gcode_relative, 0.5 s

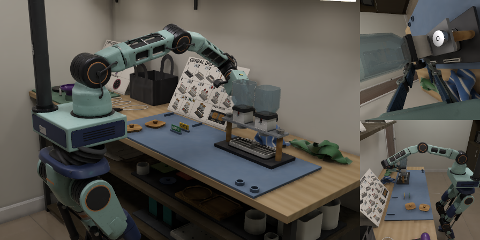R 623 -194 165, -29 -81 -52, 2 53 -85, 33. Base. Camera -716 -1325 669, 62 72 -30, 76 -65 1

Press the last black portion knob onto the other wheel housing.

G91 G1 X-3.5 Y-0.3 Z-0.7 A0.0 B0.0 C0.0 S31.5
